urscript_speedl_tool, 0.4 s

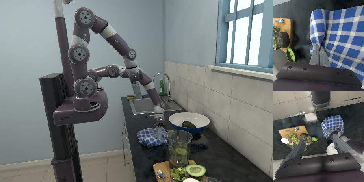R -9 242 923, 14 99 2, -14 0 99, 94. L 119 573 1020, -10 80 -59, -14 57 81, 6. Camera 1513, -1 24 97, 100 6 0

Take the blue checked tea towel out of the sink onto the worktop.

speedl(in_tool([0.000, 0.000, 0.000, 0.00, 0.00, 0.00]), a=5) # right
rq_move(0) # right
speedl(in_tool([0.000, -0.001, 0.001, 0.00, 0.00, 0.00]), a=5) # left
rq_move(202) # left
